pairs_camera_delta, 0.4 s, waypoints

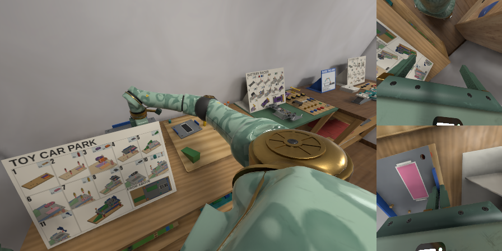R -218 51 632, -3 78 63, 48 56 -68, 6. L -320 233 155, 1 78 62, -58 51 -63, 110. Base. Head -54 39. Camera 542, 0 -78 -62

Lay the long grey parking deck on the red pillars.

R: position x=+0 y=+8 z=+5 rotation rx=-0.2 ry=-0.1 rz=+0.2 grip=-5 | L: position x=+0 y=+0 z=+0 | base forward=+0 left=+0 turn_left=+0.0
